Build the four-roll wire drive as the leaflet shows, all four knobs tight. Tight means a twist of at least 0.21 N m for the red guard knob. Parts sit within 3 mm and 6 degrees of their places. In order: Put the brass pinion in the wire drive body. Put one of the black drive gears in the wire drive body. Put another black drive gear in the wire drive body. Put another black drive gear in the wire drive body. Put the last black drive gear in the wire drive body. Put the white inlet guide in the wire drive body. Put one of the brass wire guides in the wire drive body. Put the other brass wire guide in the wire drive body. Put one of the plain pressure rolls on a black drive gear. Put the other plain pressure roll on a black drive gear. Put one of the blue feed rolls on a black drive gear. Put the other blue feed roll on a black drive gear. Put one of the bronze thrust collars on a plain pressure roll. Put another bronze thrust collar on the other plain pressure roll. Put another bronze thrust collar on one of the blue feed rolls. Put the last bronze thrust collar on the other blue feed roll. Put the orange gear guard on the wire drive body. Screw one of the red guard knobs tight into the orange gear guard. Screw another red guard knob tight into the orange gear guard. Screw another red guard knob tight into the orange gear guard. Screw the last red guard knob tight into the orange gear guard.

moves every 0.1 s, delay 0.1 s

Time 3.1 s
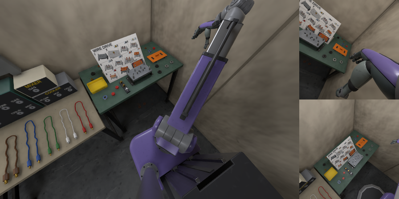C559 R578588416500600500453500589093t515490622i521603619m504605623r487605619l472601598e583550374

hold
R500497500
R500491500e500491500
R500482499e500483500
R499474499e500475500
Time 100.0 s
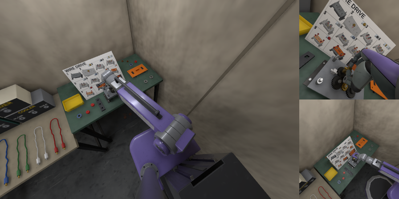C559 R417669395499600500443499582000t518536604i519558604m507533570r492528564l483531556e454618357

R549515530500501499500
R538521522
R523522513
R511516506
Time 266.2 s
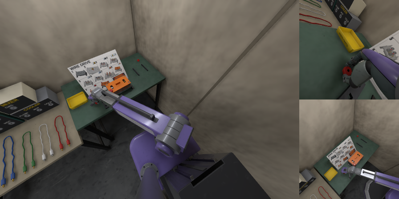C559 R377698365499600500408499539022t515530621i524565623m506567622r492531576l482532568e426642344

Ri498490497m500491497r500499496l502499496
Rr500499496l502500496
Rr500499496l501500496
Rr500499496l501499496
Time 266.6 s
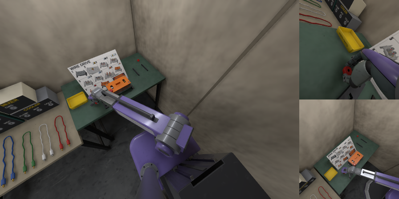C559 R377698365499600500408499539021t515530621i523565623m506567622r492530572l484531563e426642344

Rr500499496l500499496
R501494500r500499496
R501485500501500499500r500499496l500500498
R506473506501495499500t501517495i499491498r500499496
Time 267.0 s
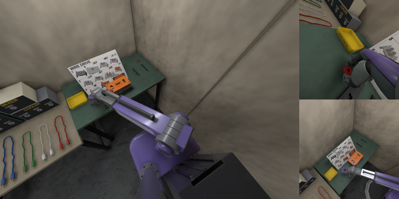C559 R377696365500600500408500539021t515530621i523565623m506567622r492528568l483530558e425640344

R514463516500485499500
R524457529500474500500r500500497l500501499
R530457538499465500500
R535458544499460500500
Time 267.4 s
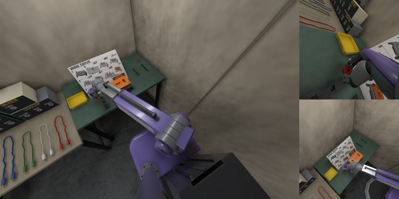C559 R385681374501600501401501511021t515530622i524565623m506567622r492528565l483531557e432628359

R536459547499458500500
R535462545499459500500m500491497r500501498
R532469542499462500500
R527480534499469500500
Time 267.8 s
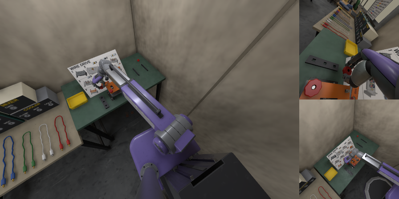C559 R398667391500600501409500458021t515530622i524565623m506567622r492529564l483531556e438616387

R519496524499479500500
R511504513500488499500
R505505506
hold
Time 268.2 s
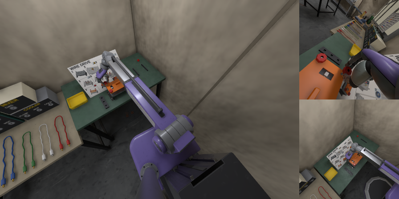C559 R402667398500600500420500441021t515530622i524565623m506567622r492529564l483531556e438616397

R502499500
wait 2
R501500499
R502502499499499501500
R502504499
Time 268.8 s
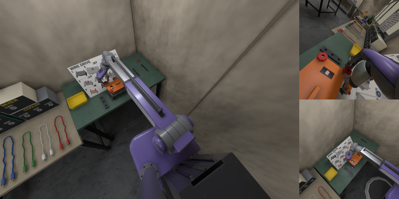C559 R403667398500600500420501441021t515530622i524565623m506567622r492529564l483531556e438616397

R502505500
R501505499
R501505499
R501505499
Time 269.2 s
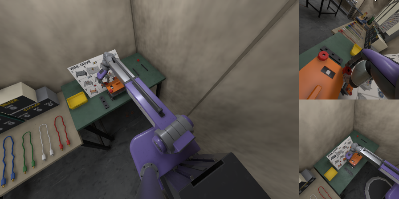C559 R403669398500600499420500440021t515530622i524565623m506567622r492529564l483531556e438619397

R501504500
R501502500
hold
hold
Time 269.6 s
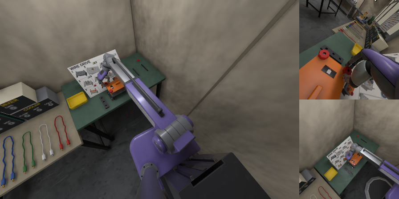C559 R403671398500600500420499440021t515530622i524565623m506567622r492529564l483531556e438620398

R501500500501502500500t502520492i498490497m499489496
R501500500501503500500t502521492i498489498
R502499499501504500500
R501499500500506500500m500489496
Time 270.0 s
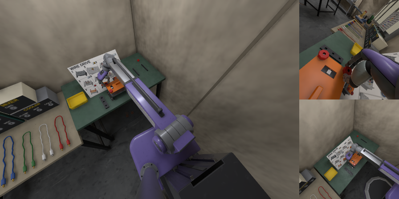C559 R403671398500600500418500443021t515530622i524564623m505567622r492529564l483531556e439620397

R501500500500516500500
R501500500500529500500
R501500499501544500500
R501500499501556500500
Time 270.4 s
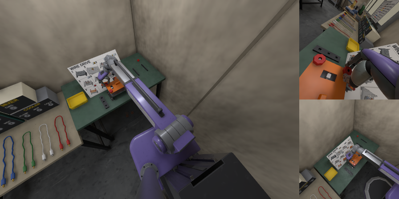C559 R402671398500600500403500474021t515530622i524564623m505567622r492529564l483531556e444620389

R501500499501562500500
R501500500500564500500
R501500500501562500500
R501500500501560500500
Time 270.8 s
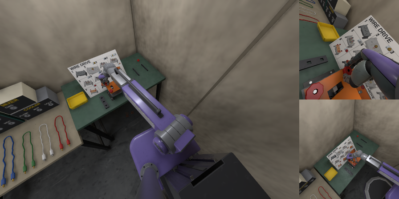C559 R402671398501600499416501554020t515530622i524565623m505567622r492529564l483531556e445619368

R501500500502561500500
R501500500502563500500
R501500500502564500500
R501500501501564500500
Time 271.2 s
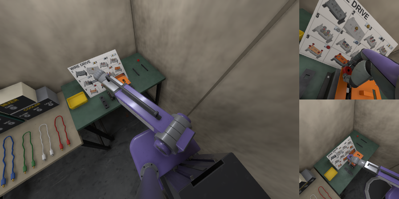C559 R402671398499600500492500600020t515530622i524565623m505567622r492529564l483531556e431619356

R502500501501564499500
R502500501500564499500
R502500501500563499500t500520492i498489497
R502500501500562499500
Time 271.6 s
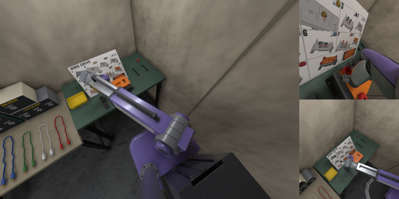C559 R402671398498600501561501579020t516530622i524564623m505566622r492529564l483531556e410620360

R502500500499555499500
R502500500499544499500
R502499500499527499500
hold
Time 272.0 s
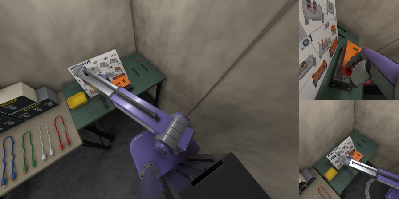C559 R402671398500600501595500530021t514529622i524563623m505566622r492529564l483531556e398620371

hold
hold
R508500500t502512496i499495499m500494498
R513500502499500500500t500501500i500499500m500499500r500500499
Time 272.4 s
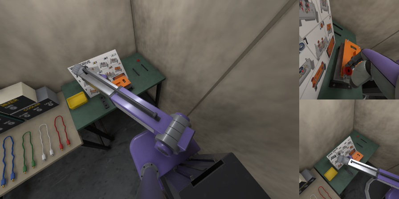C559 R403671398500600501596500528021t514528622i524563623m505565622r492529564l483531556e398620372

R513500507499497499500t500501500i500501500m500501500r500500501
R510500512499493499500t499504499i500503500m500504500r499500500
R509501515500491499500t500507498i500503500m500504500r500500499
R512501514500490500500i500503500r500500499
